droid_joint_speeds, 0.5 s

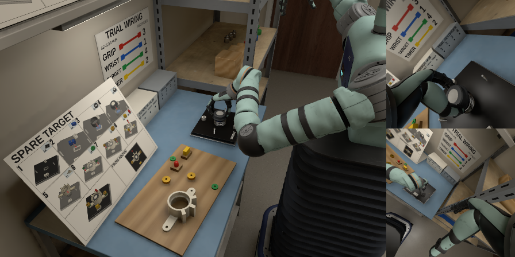R joints 120 83 -54 132 -104 134 -135, 267 -184 434, -34 7 -94, 92 -19 -34, 81, tips 13 -10 103, 18 89 104, 3 90 105. L joints 59 19 -61 100 56 -112 110, 477 -27 67, 1 0 -100, -100 5 -1, 41, tips 13 -11 105, 21 -65 105, 5 -65 106. Torso joints 255. Base. Camera 274 894 712, 26 -75 -61, -95 -32 0

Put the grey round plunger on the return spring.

[0.00, 0.00, 0.00, 0.00, 0.00, 0.00, 0.00, 0.00, 0.000, 0.000, 0.000, 0.000, 0.000, 0.000, 0.000, 0.000, 0.000, -0.01, -0.03, -0.02, -0.02, -0.01, -0.04, 0.02, 0.67, 0.000, 0.000, 0.000, 0.000, 0.000, 0.000, 0.000, 0.000, 0.000, 0.000, 0.000, 0.000, 0.000]
